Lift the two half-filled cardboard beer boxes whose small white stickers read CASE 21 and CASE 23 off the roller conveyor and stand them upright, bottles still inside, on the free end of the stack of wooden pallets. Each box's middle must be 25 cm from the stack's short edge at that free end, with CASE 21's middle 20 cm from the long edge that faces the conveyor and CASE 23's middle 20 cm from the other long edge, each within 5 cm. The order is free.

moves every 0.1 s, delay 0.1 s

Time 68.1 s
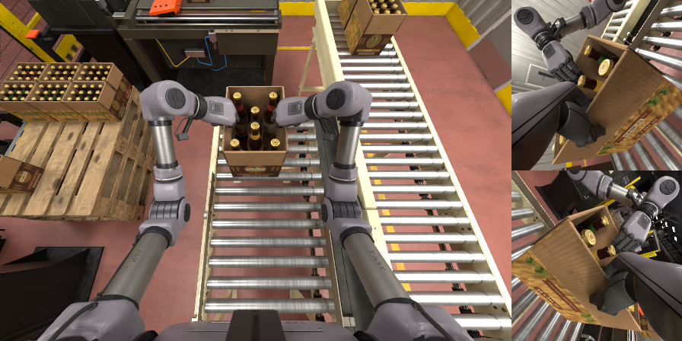C569 R524622345500591541400500500000t515541623i521556625m505557625r488557622l470556609e562627271 L475622345500591542400500501000t515463624i521448625m505448625r489448623l471449610e438627271 E500569

hold
hold
hold
B501501501
B504501503
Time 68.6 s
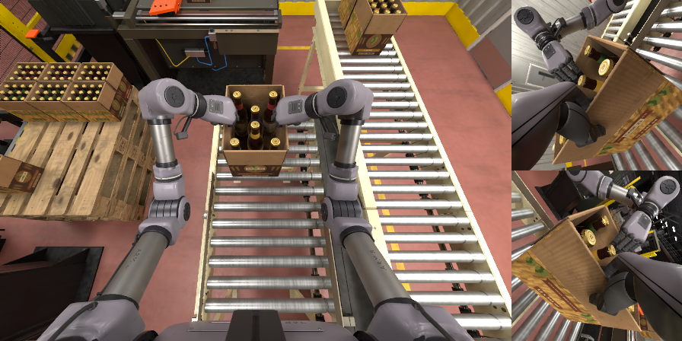C569 R524621345500591541400500500000t515541623i521556625m505557625r488557622l470556609e562627272 L476621345500591541400500501000t515463624i521448625m505448625r489448623l471449610e438627272 E500569

R500490503 B509501507
B513502511
B518503515
B522503519
B526504522
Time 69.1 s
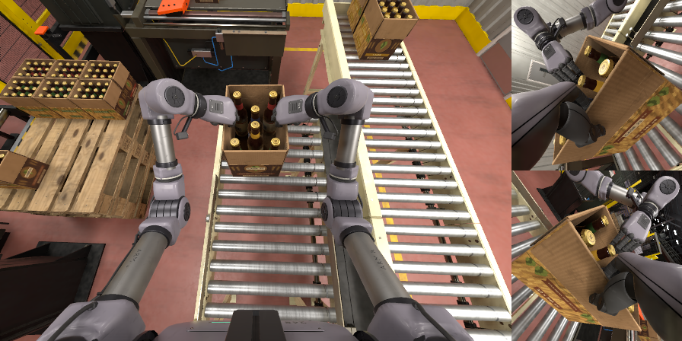C569 R524621345500591541400500500000t515541623i521556625m505557625r488557622l470556609e563627270 L476621345500591541400500501000t515463624i521448625m505448625r489448623l471449610e438627271 E500569

B530505525
B534506529
B538506532
B542507536
B545508538
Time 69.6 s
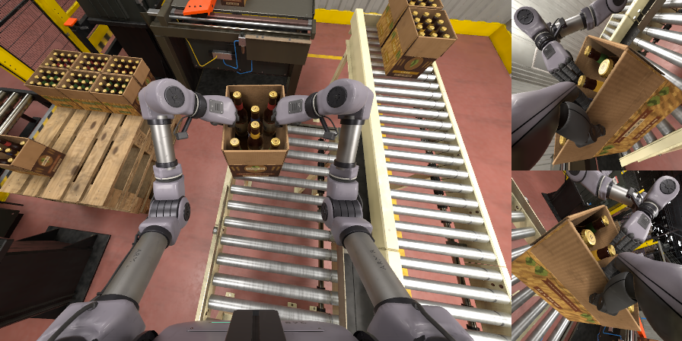C569 R524621345500591541400501500000t515541623i521556625m505557625r488557622l470556609e563627269 L476621345500591541400500501000t515463624i521448625m505448625r489448623l471449610e439627270 E500569

B549509541
B552509544
B556510547
B557510548
B560511551
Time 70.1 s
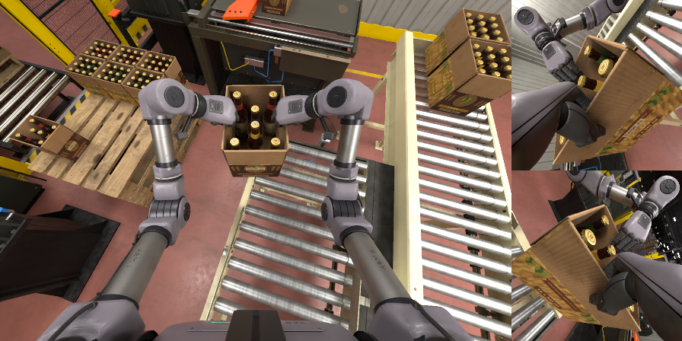C569 R524621345501591541400501500000t515541623i521556625m505557625r488557622l470556609e563627268 L476621345500591541400500501000t515463624i521448625m505448625r489448623l471449610e439627270 E500569

B563512554
B566513556
B566513556
B568513558
B570513560
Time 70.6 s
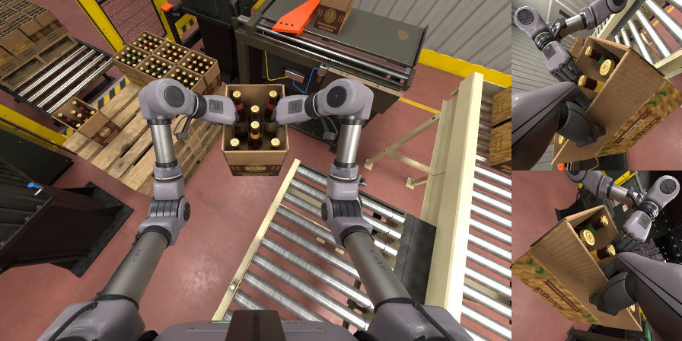C569 R524621345501591541400501500000t515541623i521556625m505557625r488557622l470556609e564627267 L476621345500591542400500501000t515463624i521448625m505448625r489448623l471449610e440627269 E500569

B572514561
B573515562
B573514562
B573514562
B574514563
